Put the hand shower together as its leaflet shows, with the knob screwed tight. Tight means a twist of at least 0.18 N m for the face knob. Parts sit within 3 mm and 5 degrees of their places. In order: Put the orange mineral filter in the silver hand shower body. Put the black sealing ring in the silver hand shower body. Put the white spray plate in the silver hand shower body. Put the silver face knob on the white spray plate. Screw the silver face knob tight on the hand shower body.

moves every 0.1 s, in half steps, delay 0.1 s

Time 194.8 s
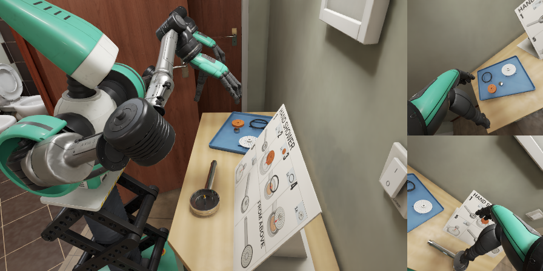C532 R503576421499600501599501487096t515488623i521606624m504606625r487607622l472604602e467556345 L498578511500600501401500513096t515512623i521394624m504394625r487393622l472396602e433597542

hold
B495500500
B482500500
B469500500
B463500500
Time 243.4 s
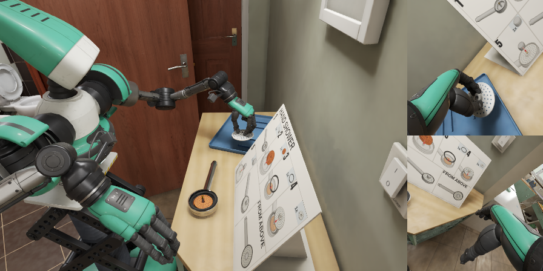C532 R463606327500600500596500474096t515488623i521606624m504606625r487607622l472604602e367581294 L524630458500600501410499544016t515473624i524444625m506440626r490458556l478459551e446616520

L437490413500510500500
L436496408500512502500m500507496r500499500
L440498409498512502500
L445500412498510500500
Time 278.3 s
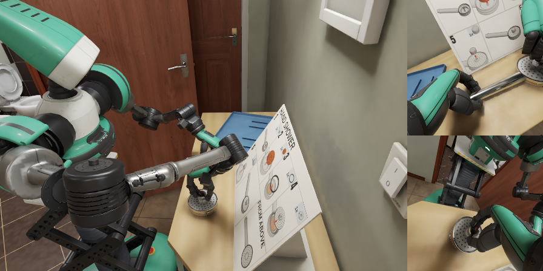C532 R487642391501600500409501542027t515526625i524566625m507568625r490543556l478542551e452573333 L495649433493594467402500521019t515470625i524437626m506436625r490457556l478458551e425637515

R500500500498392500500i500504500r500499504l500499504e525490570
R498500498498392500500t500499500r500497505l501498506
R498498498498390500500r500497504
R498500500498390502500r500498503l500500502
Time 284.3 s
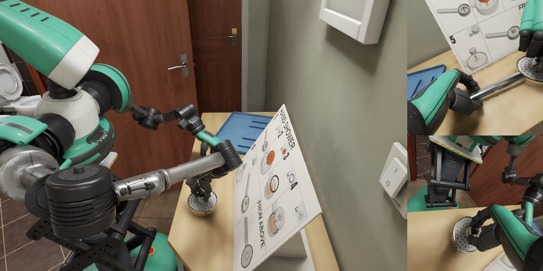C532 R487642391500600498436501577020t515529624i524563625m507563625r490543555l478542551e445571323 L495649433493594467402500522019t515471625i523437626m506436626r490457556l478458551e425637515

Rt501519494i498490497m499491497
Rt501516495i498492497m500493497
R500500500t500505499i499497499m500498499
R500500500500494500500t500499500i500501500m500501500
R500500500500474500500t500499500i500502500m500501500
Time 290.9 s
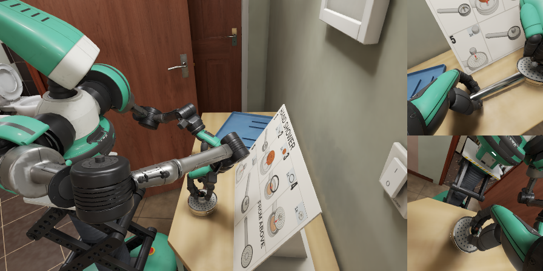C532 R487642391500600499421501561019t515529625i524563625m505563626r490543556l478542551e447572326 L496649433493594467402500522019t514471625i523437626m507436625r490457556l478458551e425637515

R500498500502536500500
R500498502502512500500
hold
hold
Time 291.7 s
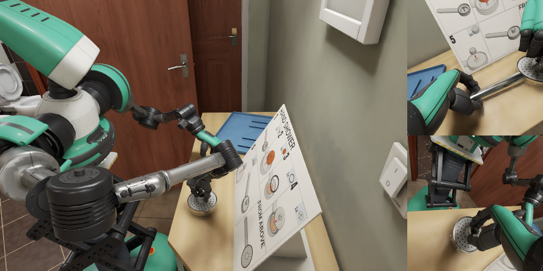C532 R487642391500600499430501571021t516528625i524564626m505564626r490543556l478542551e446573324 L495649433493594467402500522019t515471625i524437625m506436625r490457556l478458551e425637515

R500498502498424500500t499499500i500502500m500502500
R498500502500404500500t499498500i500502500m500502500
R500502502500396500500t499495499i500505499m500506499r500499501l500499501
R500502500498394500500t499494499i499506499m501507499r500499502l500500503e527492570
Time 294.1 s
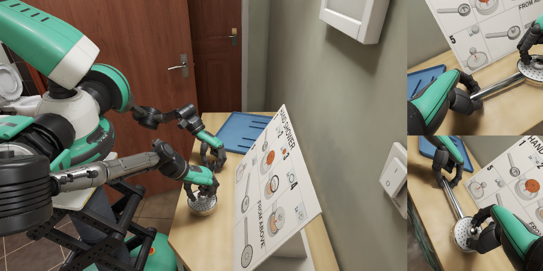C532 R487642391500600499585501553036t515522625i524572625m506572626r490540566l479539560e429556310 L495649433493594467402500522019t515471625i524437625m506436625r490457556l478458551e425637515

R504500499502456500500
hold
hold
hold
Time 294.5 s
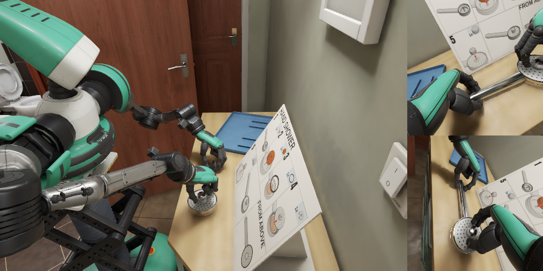C532 R488642391500600499573501568036t515522625i524572625m506572626r490540566l479539560e427560308 L495649433493594467402500522019t515471625i524437625m506436625r490457556l478458551e425637515

R500498498t500505500i500497501m500495500
hold
R500500498500502500500t500505500i500495500m500494500
R500500500500508500500t500505500i500493500m500494500
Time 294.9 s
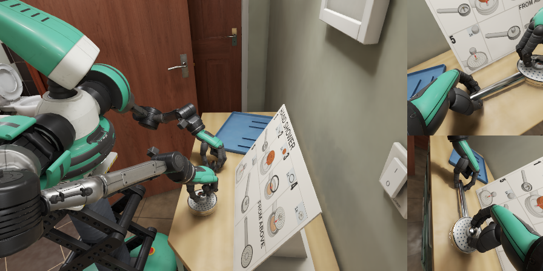C532 R488642390500600499574501568027t515526625i524569626m506567626r490540566l479539560e427560308 L495649433493594467402500522019t515471625i524437625m506436625r490457556l478458551e425637515

R500500500500524500500t500502500i500494500m500494500e501524492
R500500500500544500500t500499500i500494500m500494500
R498500498500570500500t501507498i500497499m500497498
R498500500500590500500t502517495i499494497m500494496r500500498l500500498
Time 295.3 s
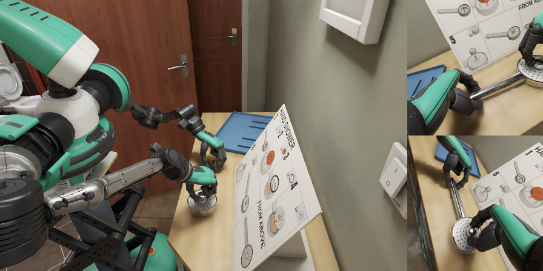C532 R487642390499600500591501542022t515526625i524564626m506563626r490540566l479539560e429564308 L495649432493594467402500522019t515471625i524437625m506436625r490457556l478458551e425636515

R500500502500598500500t503526492i498490496m500491495r500500497l501500497
R502498502500600498500t503525491i498489496m499489495r500500497e565494565
R502498502500600498500i498488497r500500497l501501497
R500498502498598500500t504524492i498488496r500500497
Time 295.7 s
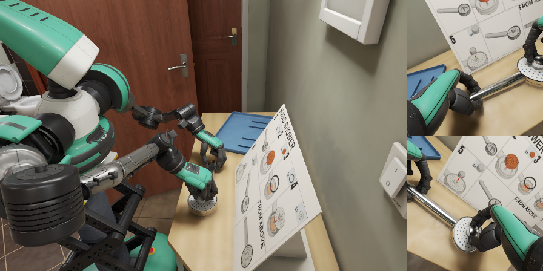C532 R487642390500600501596500471019t514529624i524564625m506563625r490540562l479539556e441564319 L495649433493594468402500522019t515471625i524437625m506436625r490457556l478458551e425637515

R500498502498598502500r500500497l500500498e557494586 Lt501484496
R500498502498600502500r500500497l500500498
R500498502500600500500e539504575
R498500502500598500500t505523492i498487496r500501498l500501498e530492577
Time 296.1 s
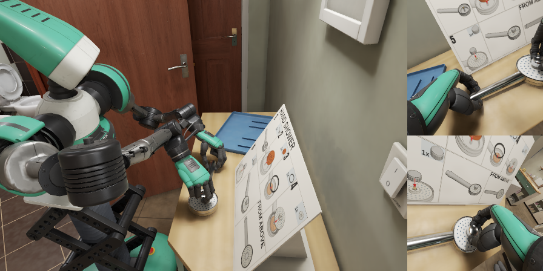C532 R487642390501600501553500415019t514530624i524564625m505562625r490540559l479540554e451565335 L496649433493594468402500521019t515471625i524437625m506436625r490457556l478458551e425637515

R500500502500598502500e520472575
R500498502500600502500e517488562
R500498502500600502500t505523492r499501499l500501498
R500500500502600502500
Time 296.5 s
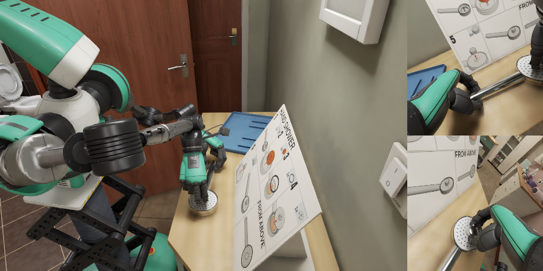C532 R486642390502600500484500401019t514530624i525564625m505562625r490541557l478541552e455563347 L495649433493594467402500521019t515471625i524437625m506436625r490457556l478458551e425637515

R500498500502600500500
R500498500500598500500r500501499
R498498500502598500500e501516492
R498498500502600500500
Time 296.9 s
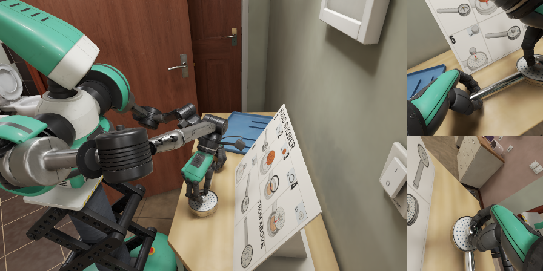C532 R486642391502600499423501436019t514529624i525564625m505562625r490542556l478541551e456569348 L495649433493594467402500522019t515471625i524437625m506436625r490457556l478458551e425637515

R500498498502600500500
R500498498502600500500
R500498498502600498500
R500498498502600498500t506524492i497486496m501491497
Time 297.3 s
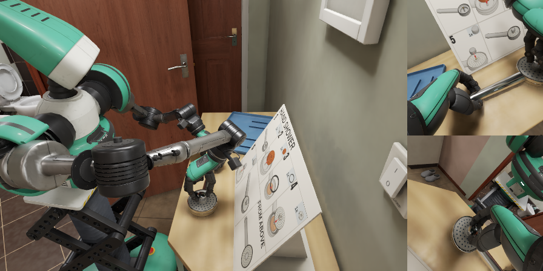C532 R486642391501600498400501504019t514529624i525564625m505562624r490542556l478541551e454572340 L495649433493594467402500522019t515471625i524437625m506436625r490457556l478458551e425637515

R500498498502600498500
R500498498502596500500
R500498498504584501500
R500498498504566499500
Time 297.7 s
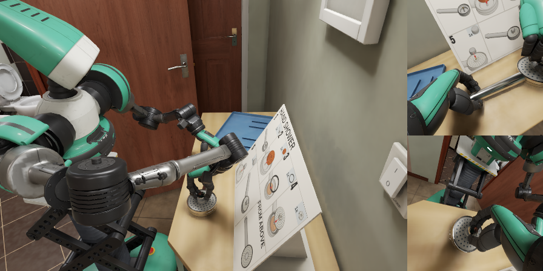C532 R487642391500600498424501565019t515530624i525564626m506562625r490542556l478541551e448572326 L495649432493594467402500522019t515471625i524437625m506436625r490457556l478458551e425637515

R500498498502538498500
hold
hold
R500498498t504517495i497488496m499493497
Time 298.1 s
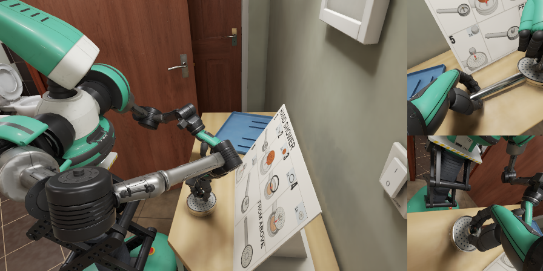C532 R487642391500600499436501577019t515530624i525565626m506562625r490542556l478541551e445572322 L495649432492594467402500522019t515471625i524437625m506436625r490457556l478458551e425637515

R499498496500494498500t501506499i499496499m500497499
R497498495500482498500t500499500i500501500m500501500
R497500495500466500500t500499500m501501500
R498500498500436500500t500498500i500501500m501502500
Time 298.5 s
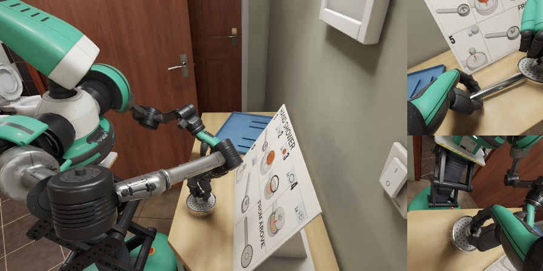C532 R486642391500600499427501568023t515528624i525567626m506565626r490542556l478541551e446573324 L495649432492594467402500522019t515471625i524437625m506436625r490457556l478458551e425637515

R500500498500406500500t500498500i500502500
R500500500500392500500t501495499i500505499m500505499r500499501l500499501
R500498502500390500500t501494500i500505499m500507499r500497503
R499498504498390500500r500499506l500499504e524486568
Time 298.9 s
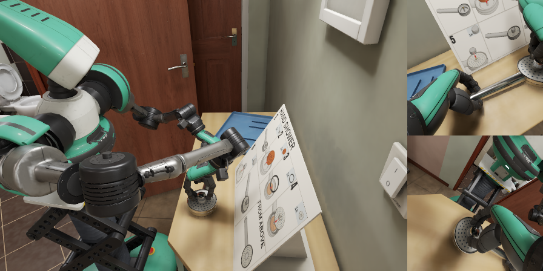C532 R486642390501600500400501502032t515523624i525571625m507570625r490541557l478541551e454574338 L496649433493594468402500522019t515471625i524437625m506436625r490457556l478458551e425637515

R501498504498392500500t500498500i499501500m500502500r500499505e517472562
R499500504498390500500l501499506e509462551
R500500502500390500500r500500502
R500500502500390500500r500500502l501499504e497464518
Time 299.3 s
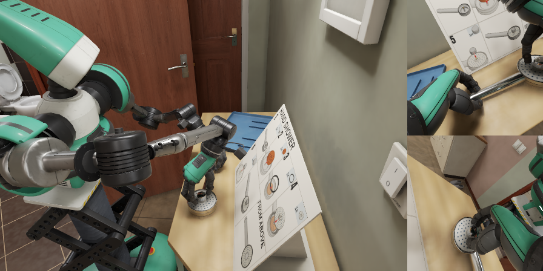C532 R486642390501600500429501430036t515521624i524572625m507572625r490540563l479539558e456568347 L495649433493594467402500522019t515471625i524437625m506436625r490457556l478458551e425637515

R500498500498392500500r500500502l500500502
R498498500498392500500r500500502
R498500500498392500500r500500502
R498500500500392500500
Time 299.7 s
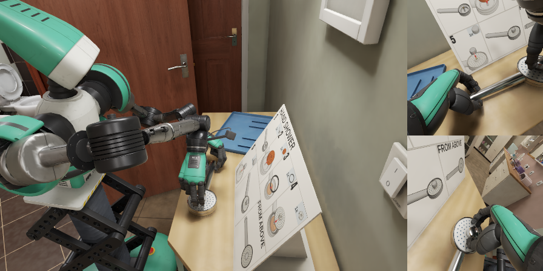C532 R486642389501600500500500400036t515521624i524572625m507572625r490540565l478539560e454560346 L495649433493594467402500522019t515471625i524437625m506436625r490457556l478458551e425637515

R498500500500392500500
R500498498500392500500
R500498500500392500500
R500498500500392500500
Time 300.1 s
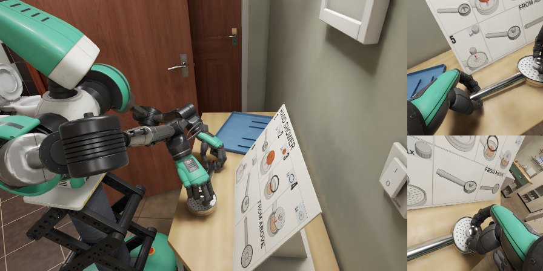C532 R487642389500600501572500431036t515521624i524572625m507572625r490540566l478539560e447555334 L495649433493594467402500522019t515471625i524437625m506436625r490457556l478458551e425637515

R498498500500392500500
R498498500500392500500
R498500498500396500500
R500500498502410500500e443532424
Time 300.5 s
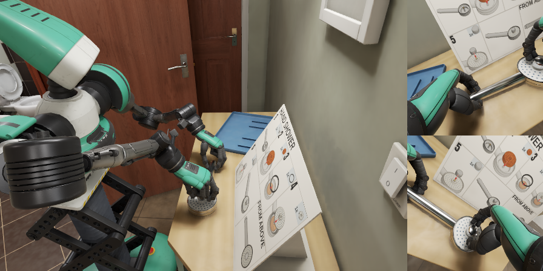C532 R487642389499600499600501502036t515521624i524572625m507572625r490540566l478539560e435555317 L495649433493594467402500522019t515471625i524437625m506436625r490457556l478458551e425637515

R502498498502430500500e456540441
R502500498502462500500
R502500498502486498500
hold
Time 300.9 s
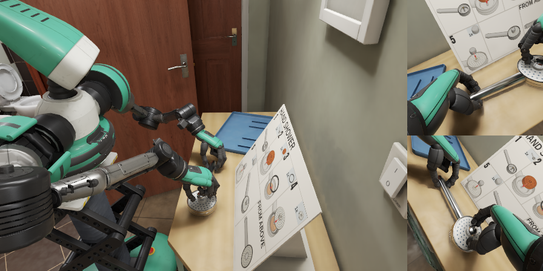C532 R487642390500600499594500535036t515521624i524572625m507572625r490540566l478539560e429560310 L495649433493594467402500522019t515471625i524437625m506436625r490457556l478458551e425637515

hold
R500500500500502502500t500502500i500497500m500498500
R500500500500504502500t500504500i500495500m500495500
Ri500495500
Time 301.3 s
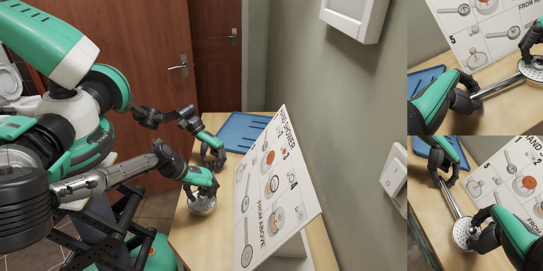C532 R487642390499600500594501534032t515523624i524569625m506570625r490540566l478539560e430560310 L495649433493594467402500522019t515471625i524437625m506436625r490457556l478458551e425637515

R498500500500502500500t500503500i500495500m500495500
Rt500503500i500495500m500495500
R498500500500504500500t500503500i500500499m500495500
R500500500500512500500t500503500i500501499m500495500
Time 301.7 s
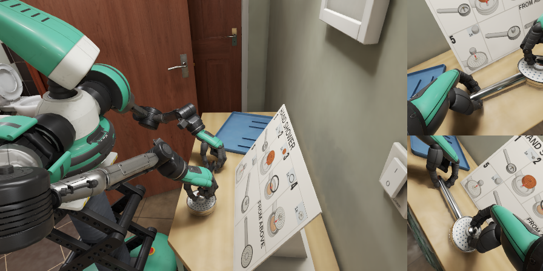C532 R487642390500600500595501533024t515527624i524566626m506564625r490540566l478539560e430560310 L495649433493594467402500522019t515471625i524437625m506436625r490457556l478458551e425637515

R500500500500526500500t500499500i500499500m499500500
R500500500500550500500t501512497i499492499m499494497r500500499l501500499
R500500500500572500500t502524492i498486496m499489494r500500497l501500497
R500500502500584500500t503528490i498485495m500488494e554492559
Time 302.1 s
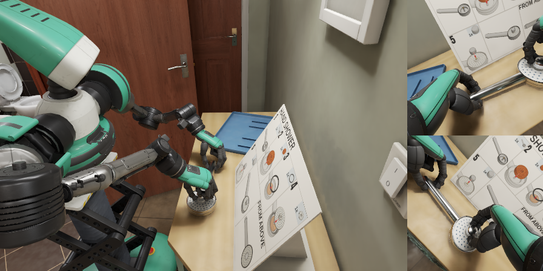C532 R487642389499600500600501499019t514529624i524565625m506560624r490540565l479539558e435561314 L495649433493594468402500522019t515471625i524437625m506436625r490457556l478458551e425637515

R500500502500584498500t505530488i498484494m500489495r500500497l501500497
R502498502498574498500t507532487i497483494m500488495r500500497
R502498502498560500500r500500497l500500498
R500500502500554502500t508531486m499487494r500500497l500500498
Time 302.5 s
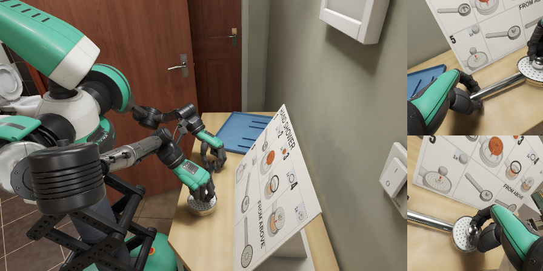C532 R486642389500600501586500448017t513530623i524564625m506560624r490540561l479539555e445560326 L496649433493594468402500521019t515471625i524437625m506436625r490457556l478458551e425637515

R500498502500552500500i497482493r500500497l500500498
R500498502500552500500
R500498502500554500500i497481493r500501498l500501498
R500500502500554500500
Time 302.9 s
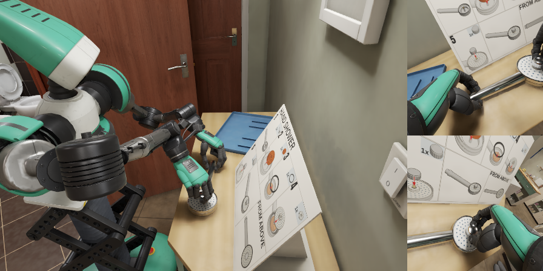C532 R486642389501600501560500420016t513531623i524565625m505560624r490540558l479540553e450563334 L495649433493594468402500521019t515471625i524437625m506436625r490457556l478458551e425637515

R500500500500552500500e517506538
R502498500500552502500t509530487r500501499l500501499e513488541
R502498500500552502500e511486541
R502498500500554500500e509486538
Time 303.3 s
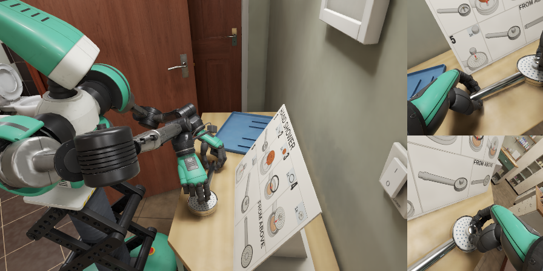C532 R486642390501600500526500403016t513531623i524565625m505560624r490541557l478541551e453562342 L496649433493594467402500521019t515471625i524437625m506436625r490457556l478458551e425636515

R500498498500554500500m500488495r499501499l500501499e507494528
R500496498500552500500
R500498498502550500500
R500498498500540500500t511531486r500501500
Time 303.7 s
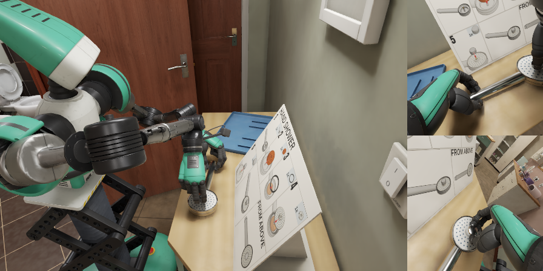C532 R486642390501600500489500401016t511531623i525564625m505560624r490542556l478542551e454562347 L496649433492594467402500522019t515470625i524437625m506436625r490457556l478458551e425637515

R500498498500526500500
R500498498500520500500t513531486i496480492m501490495r500501500
R500498498500518500500
R500500498502518500500
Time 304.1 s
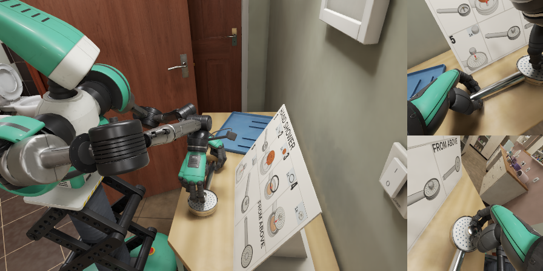C532 R485642390501600500473500404015t511531623i526564625m506557623r490543556l478542551e455564348 L495649433492594467402500522019t516470625i524437625m506436625r490457556l478458551e425637515

R502500498502518500500
R500498498500518500500i495478491m500502502
R501498496500518500500i495477491m500505503
R501498496500518500500
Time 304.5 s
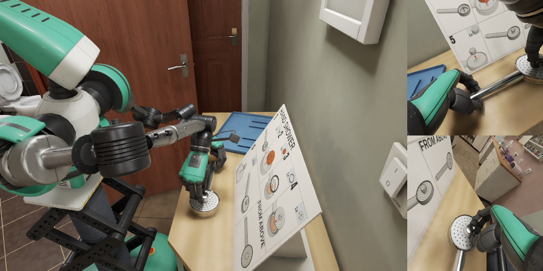C532 R485642390501600500460500408003t515538621i523560624m506552622r490543556l478542550e456565348 L495649432493594467402500522019t517471625i524436625m506437625r490457556l478458551e425637515

R501498496500518498500t504526488i498483494m499491495 Lt498484495i498513496
R500500500502518500500t500513495i499490497m499490496e500498502
R500500500502520500500t497487507i501505503m501506504r500497510l501497509
R500498500500496500500t498490507i500501502m502505506 L500500500500500500500
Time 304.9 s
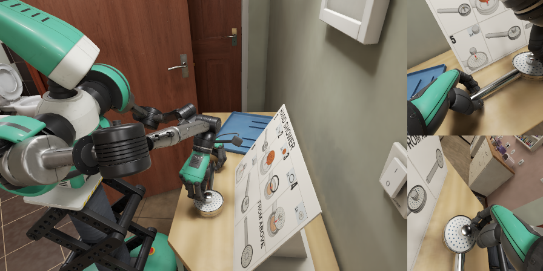C532 R486642390501600500448501415000t517548619i524556624m505549621r490542558l479541553e456565348 L496649433493594467402500521019t517471625i524436625m506437625r490457556l478458551e425637515

R498500500498486500500t498492505i500498501m501503504
Rt499499502i500496500m500497501
Rt500503501i500495500
Ri500495500
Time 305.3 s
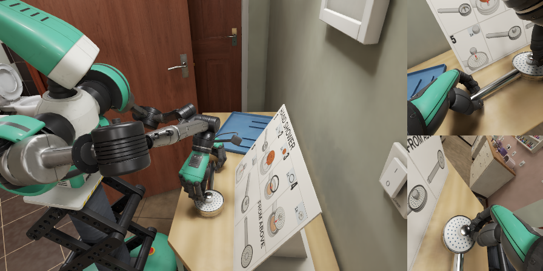C532 R486642390501600499453500412000t515541624i524554625m506552625r490540566l479539559e455565348 L496649433493594467402500521019t517471625i523437625m506437625r490457556l478458551e425637515

Rt501502499i500499499m500499499 Lt497483495m501502499
Rt501495499i500507500m500506500
Rt500485500i500514500m500514500
Rt500481500i500516500m500519500
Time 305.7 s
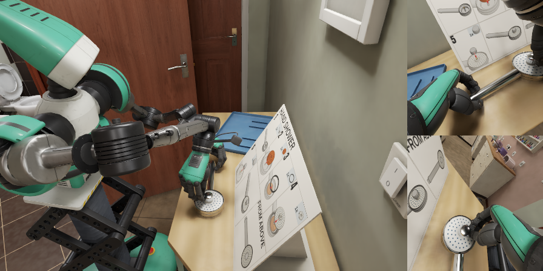C532 R485642390501600499453500412007t515537624i524560626m506558625r490540566l479539559e455565348 L496649433493594467402500521019t516471625i523437625m507437625r490457556l478458551e425637515

Rt500484500i500512500
hold
hold
Rt500499500
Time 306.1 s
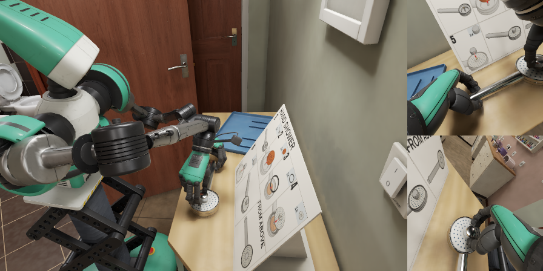C532 R485642390501600499453500412036t515521624i524571625m506572625r490540566l479539559e455565348 L496649433493594467402500521019t514471625i524437625m507436625r490457556l478458551e425637515

Rt500501500
hold
hold
R501500504502484500500
R501500506502464500500
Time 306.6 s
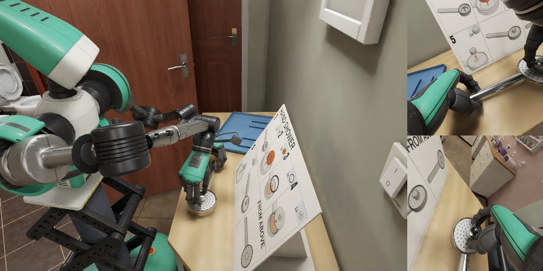C532 R486642390501600500457500410035t515522624i524571625m506572625r490540566l479539559e455565348 L496649433493594467402500521019t514471625i524437625m507436625r490457556l478458551e425637515

R501500504502438500500 Lt501484496i498511497m499504499
R500500500500418500500
R500498500500406500500
R500498500500404500500 Lt502484495m500505498
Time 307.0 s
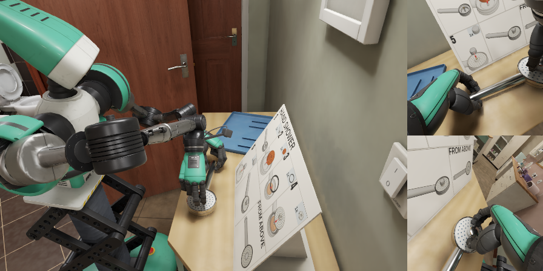C532 R486642390500600501511501401035t515522624i524571625m506572625r490540566l479539559e453561345 L496649433493594467402500521019t514471625i523437626m506436625r490457556l478458551e425637515

R500498498500404500500
R500500498500404500500
R498500500500404500500
R498500500500404500500
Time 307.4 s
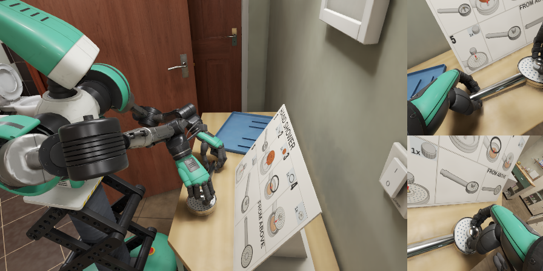C532 R487642390499600501573501432035t515522624i524571625m506572625r490540566l479539559e447556334 L496649433493594467402500521019t514471625i523437626m507436625r490457556l478458551e425637515

R498498500500404500500
R498498500500404498500e445494424
R500498500502404498500
R500500500502408500500e443528424
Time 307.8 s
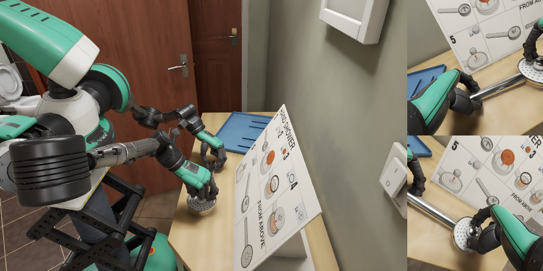C532 R487642390499600500600501496035t515522624i524571625m506572625r490540566l479539559e437555319 L496649433493594467402500521019t514471625i523437626m507436625r490457556l478458551e425637515

R500498498502420500500
R502498498502438500500e464538452
R504498499502466498500 Lt503484495
R502500498502488500500
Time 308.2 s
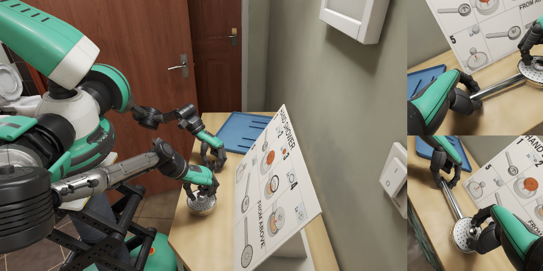C532 R487642390500600500591500541035t515522624i524571625m506572625r490540566l479539559e429561309 L496649433493594467402500521019t514471625i523437625m507436625r490457556l478458551e425637515

hold
hold
R500500498500502500500t500502500i500497500m500497500
R498500498t500504500i500495500m500495500
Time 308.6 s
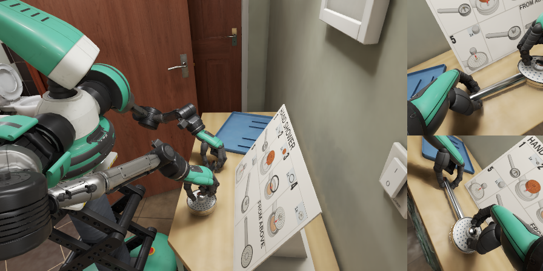C532 R487642390499600500591501541034t515522624i524571626m506571625r490540566l479539559e429562309 L496649433493594467402500521019t514471625i523437625m507436625r490457556l478458551e425637515

R498500500500504500500t500504500i500494500m500495500
Rt500504500i500494500m500495500
Rt500503500i500494500m500495500
R500500500500502500500t500504500i500499500m500495500
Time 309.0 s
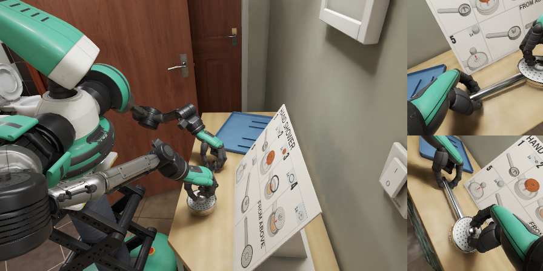C532 R487642390499600500592501540023t515526624i524565626m506565625r490540566l479539559e429562309 L496649433493594467402500521019t514471625i523437625m507436625r490457556l478458551e425637515

R500500500500512500500t500499500m500498500
R500500500500524500500t501512497i499492498m500495498r500500499l500500499
R500500500500538500500t502524492i498486495m500490495r500500497l500500497 Lt504483495i499511496
R500498500500546500500t503524492
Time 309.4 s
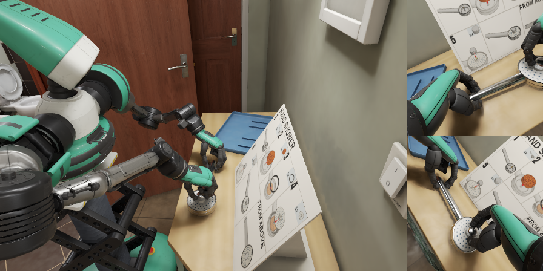C532 R487642390499600501597501524020t514528624i525563626m506563625r490540565l479539558e431562310 L496649433493594467402500521019t514471625i523437625m507436625r490457556l478458551e425637515

R500498500500550500500i497487496m499489496r500500497l501501497
R500498500498552500500m499489495r500500497
R500500500498554500500t509526491i497486496m499487494l501501498e537490542
R500500500500552500500t511529489i497485495m499485493r500500497l500500498
